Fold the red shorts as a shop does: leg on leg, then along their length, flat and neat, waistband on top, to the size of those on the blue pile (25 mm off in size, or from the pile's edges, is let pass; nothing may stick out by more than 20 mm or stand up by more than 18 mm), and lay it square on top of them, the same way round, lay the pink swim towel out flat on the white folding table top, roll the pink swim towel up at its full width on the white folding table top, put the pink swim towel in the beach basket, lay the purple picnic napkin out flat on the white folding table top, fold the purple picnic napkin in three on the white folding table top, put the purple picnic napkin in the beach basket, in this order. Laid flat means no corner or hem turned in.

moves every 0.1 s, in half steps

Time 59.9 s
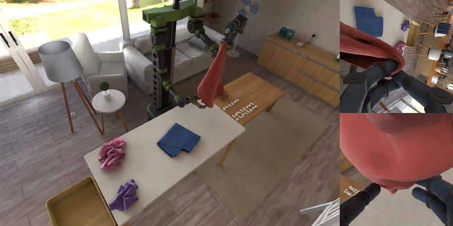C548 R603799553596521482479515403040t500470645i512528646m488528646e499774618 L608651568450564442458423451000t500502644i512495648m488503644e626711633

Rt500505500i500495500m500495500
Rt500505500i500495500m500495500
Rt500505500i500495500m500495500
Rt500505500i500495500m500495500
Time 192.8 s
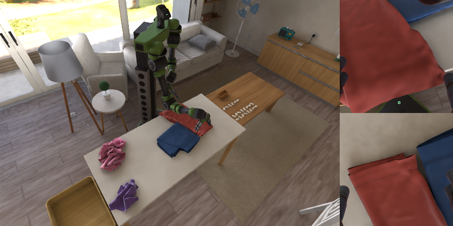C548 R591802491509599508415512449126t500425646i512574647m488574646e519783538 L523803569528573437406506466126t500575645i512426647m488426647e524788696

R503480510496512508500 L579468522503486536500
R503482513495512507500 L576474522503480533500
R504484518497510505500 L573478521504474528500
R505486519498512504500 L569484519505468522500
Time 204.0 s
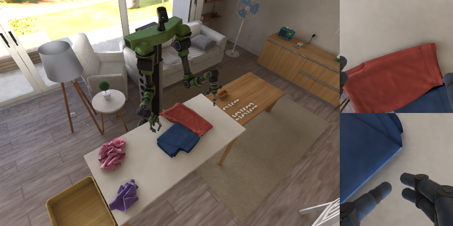C548 R490819487521594474404516479010t500486646i512513647m488513647e473788585 L609775546500600500531500405126t500575645i512426647m488426646e570783614

Rt500506500i500494500m500494500
Rt500506500i500494500m500494500
R502502503t500506500i500494500m500494500
R504510502t500503499i500497499m500498499
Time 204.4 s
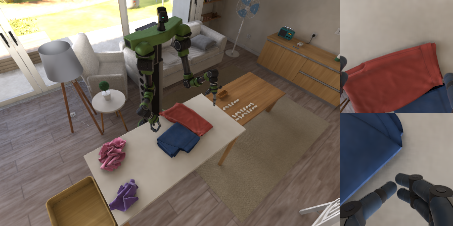C548 R490819487521594474404516479000t500493646i512506647m488507647e473788585 L609775546500600500531500405126t500575645i512426647m488426646e570783614

R506520501t500512494i500490496m500490496
R508528501t500522487i500483491m500483491
R508532501t500530479i500475486m500475486
R510532503t500527481
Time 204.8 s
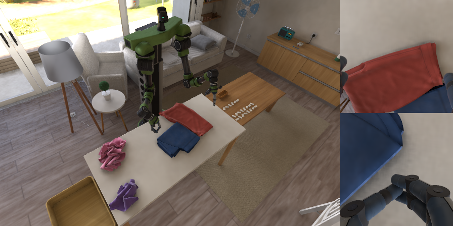C548 R491823487521594474404516479000t500502641i512500644m488501644e472788586 L609775546500600500531500405126t500575645i512426647m488426646e570783614

R510534503t500524483m500479488
R510534503t500521485i500481488
R508532501m500482489
R507524502i500482489
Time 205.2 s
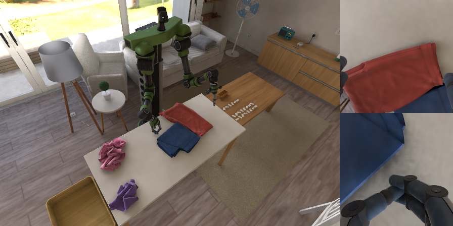C548 R492828487521594474404516479000t500502641i512499644m488500644e472788587 L609775546500600500531500405126t500575645i512426647m488426646e570783614

hold
hold
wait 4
R501500504
R499500506
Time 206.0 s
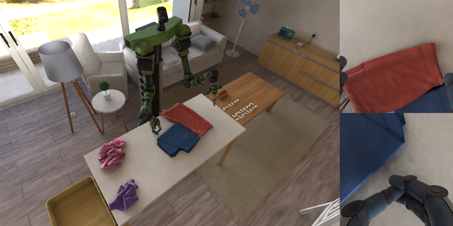C548 R492829487521594474404516479000t500502641i512499644m488500644e472788587 L609775546500600500531500405126t500575645i512426647m488426646e570783614

hold
hold
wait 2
R505500496
R507500492
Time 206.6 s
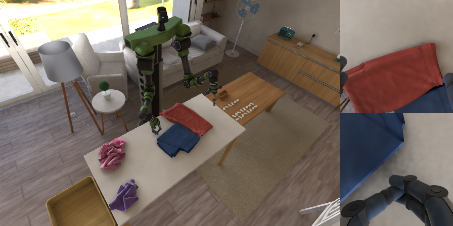C548 R492829487521594474404516479000t500502641i512499644m488500644e472788587 L609775546500600500531500405126t500575645i512426647m488426646e570783614

R509502488
R510502487
R510502487
R510500487
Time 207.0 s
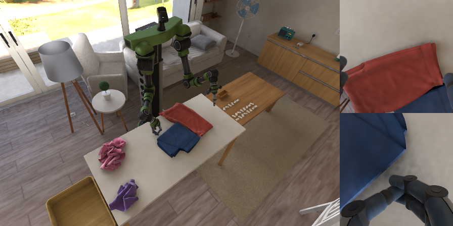C548 R493829484521594474404516479000t500502641i512499644m488500644e472789585 L609775546500600500531500405126t500575645i512426647m488426646e570783614

R510500487
R507502487
R507502487
R506502488
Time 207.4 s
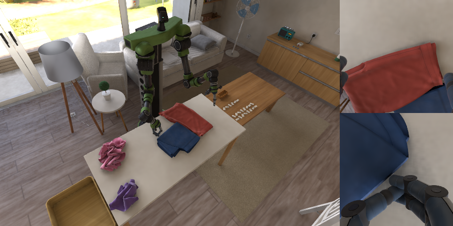C548 R494829482521594474404516479000t500502641i512499644m488500644e471789582 L609775546500600500531500405126t500575645i512426647m488426646e570783614

R507500487t500520486m500483490
R506500485t500517489i500485492m500485492
R506500485t500514492i500488494m500488494
R504502486t500510494i500491495m500491495
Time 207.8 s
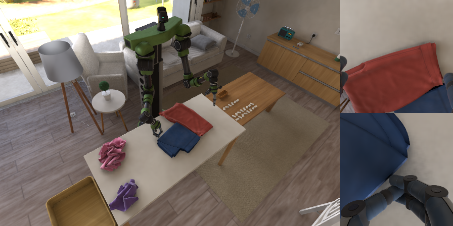C548 R495829479521594474404516479000t500502641i512499644m488500644e471790579 L609775546500600500531500405126t500575645i512426647m488426646e570783614

R506502488t500507497i500493497m500494497
R506502488t500504498i500496498m500497498
Rt500500501i500499500m500499500
Rt500499501i500500499m500501500
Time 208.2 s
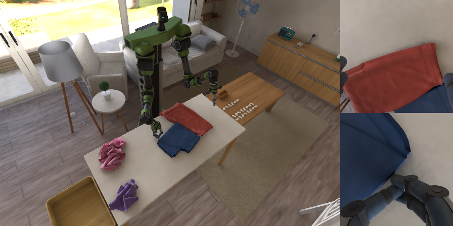C548 R495829477521594474404516479000t500501642i512501645m488502645e471790577 L609775546500600500531500405126t500575645i512426647m488426646e570783614

R503502500t500499501i500499500m500499500
Ri500499499
hold
Rm500499499
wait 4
R495480519t500496502i500501501m500501501
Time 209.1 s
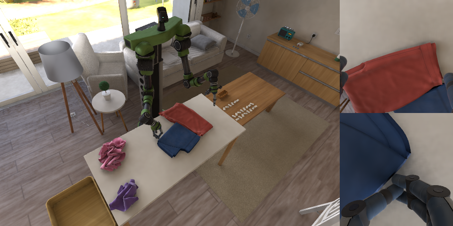C548 R495829477521594474404516479000t500501643i512503646m488503645e471790577 L609775546500600500531500405126t500575645i512426647m488426646e570783614

R489460534t500476508i500521506m500521506
R493442533506510501500t500448509i500542507m500543507
R506434521511520501500t500433505i500565502m500567501
R518430506515530503500t500447497i500548499
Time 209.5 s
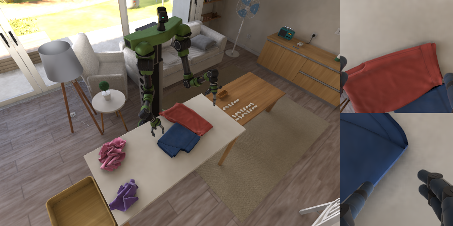C548 R494820481520595476402517486085t500448652i512549653m488551653e471790579 L609775546500600500531500405126t500575645i512426647m488426646e570783614

R522428498518532504500t500467493i500536493m500535493
R523428497518534504500
R525428496520534502500m500506498
R539428492518534504500
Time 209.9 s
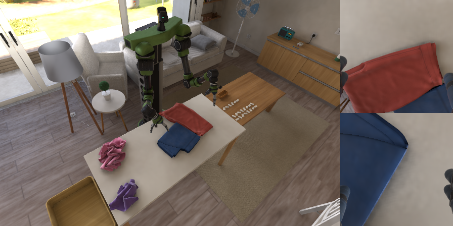C548 R498808480514598483401515506126t500426646i512573647m488574647e470791574 L609775546500600500531500405126t500575645i512426647m488426646e570783614

R553426486517532505500
R565426479513530507500
R571426477512530506500
R571428477512532506500
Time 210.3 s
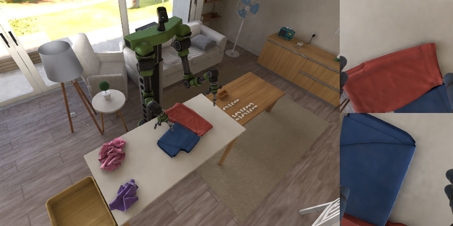C548 R507797476508599489404510524126t500425646i512574646m488574647e471791561 L609775546500600500531500405126t500575645i512426647m488426646e570783614

R572426479512532506500
R572426479513532507500
R572424479515530506500
R571426477515530506500
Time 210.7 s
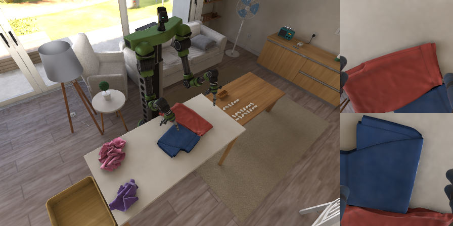C548 R517786473503600495408505540126t500425646i512574646m488574647e478789545 L609775546500600500531500405126t500575645i512426647m488426646e570783614

R565428476512528506500
R549448484508522504500
hold
R511490501
